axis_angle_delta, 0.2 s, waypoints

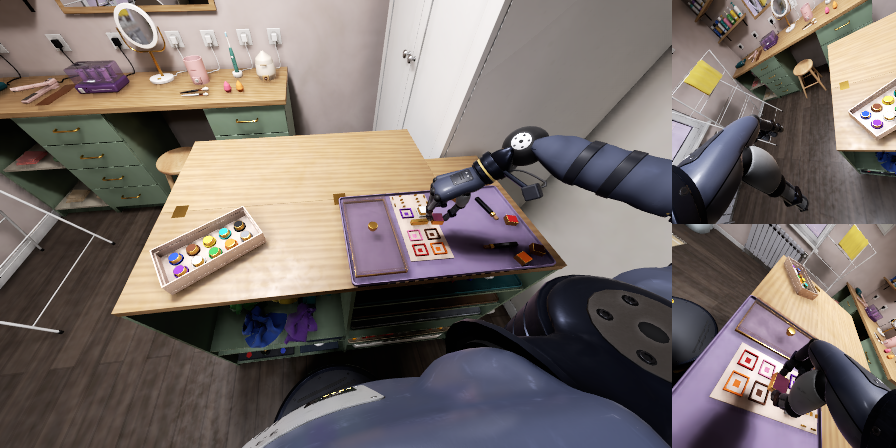R 376 -414 84, 0 0 -100, 39 92 0, 13, tips 15 26 124, 16 64 125, 7 45 63, -10 42 56, -22 41 51. L 381 421 309, 0 0 -100, -97 -26 0, 96, tips 15 12 123, 21 -106 124, 4 -106 125, -13 -107 122, -28 -104 102. Camera 120 -28 533, 58 -23 -78, -37 -93 0

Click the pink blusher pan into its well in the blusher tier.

right position: 0.8 3.3 -0.7; rotation: 0.05 -0.02 1.00 5.7; gripper: 0.0; thumb: 0.1 1.2 -0.3; index: 0.2 -1.1 -0.3; middle: 0.0 -0.1 0.1; ring: -0.1 0.0 0.0; little: 0.1 -0.1 0.1
left position: 0.0 0.0 0.0
